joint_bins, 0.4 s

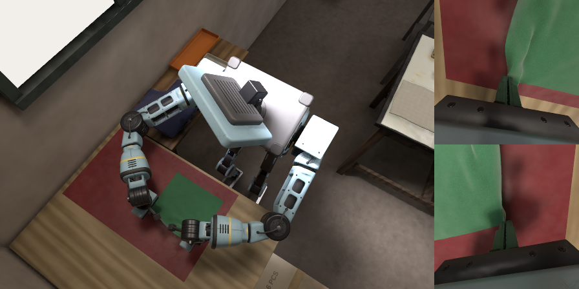R joints 107 34 -83 83 79 -88 -43, 588 -202 44, 4 0 -100, 100 3 4, 2. L joints 103 10 -76 70 70 -94 -31, 585 35 44, 4 0 -100, -100 -3 -4, 2. Torso joints 385. Base. Camera 684 222 1364, -36 -24 -90, -55 83 0

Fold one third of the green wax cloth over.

130 141 130 157 121 130 143 2 129 138 128 159 121 125 147 1 128 128 128 128
